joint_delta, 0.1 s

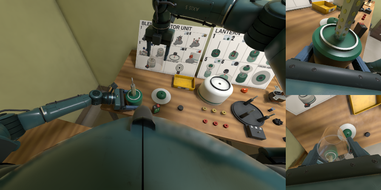R joints 98 14 -98 64 -80 88 -106, 562 -70 229, 0 0 -100, -41 -91 0, 74. L joints 38 43 -74 89 135 -29 86, 436 43 24, 17 -91 -38, -98 -18 0, 90. Torso joints 413. Base. Head 0 55. Camera 102 0 550, 57 0 -82, 0 -100 0

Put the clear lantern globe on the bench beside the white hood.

R462497487471478466474496 L500499500500500500500490
